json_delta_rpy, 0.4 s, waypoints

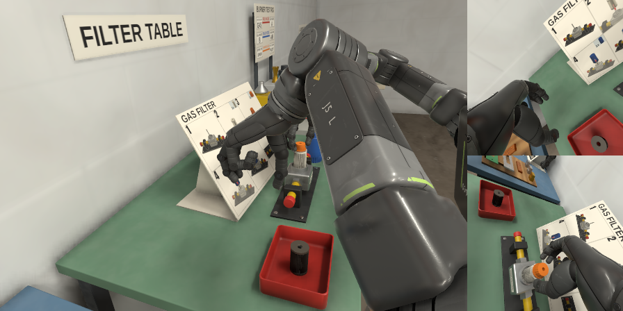R 467 -116 148, 0 0 -100, 62 79 0, 40, tips 15 19 124, 24 74 126, 6 74 125, -10 40 66, -22 39 59. L 480 215 217, 0 0 -100, -100 9 0, 60, tips 15 -10 124, 24 -84 125, 7 -84 125, -10 -40 66, -21 -39 60. Base. Camera 337 622 459, 37 -83 -42, -92 -38 -5

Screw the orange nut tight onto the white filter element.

{"right": {"position": {"x": -1.0, "y": 0.7, "z": 0.0}, "rotation": {"roll": 0.0, "pitch": -0.1, "yaw": 0.0}, "grip": 0.38, "thumb": {"thumb_x": 0.0, "thumb_y": 3.0, "thumb_z": 0.0}, "index": {"index_x": 0.0, "index_y": -4.0, "index_z": 0.0}, "middle": {"middle_x": 0.0, "middle_y": -3.0, "middle_z": 0.0}, "ring": {"ring_x": 0.0, "ring_y": 0.1, "ring_z": -0.1}, "little": {"little_x": 0.2, "little_y": 0.0, "little_z": 0.0}}, "left": {"position": {"x": -0.8, "y": 0.4, "z": 0.2}, "thumb": {"thumb_x": 0.1, "thumb_y": -0.1, "thumb_z": 0.0}, "index": {"index_x": 0.0, "index_y": -0.2, "index_z": 0.0}, "middle": {"middle_x": 0.0, "middle_y": -0.1, "middle_z": 0.0}, "ring": {"ring_x": 0.0, "ring_y": -0.2, "ring_z": -0.5}, "little": {"little_x": 0.4, "little_y": -0.5, "little_z": -0.4}}, "base": {"forward": 0.1, "left": 0.2, "turn_left": 0.0}}
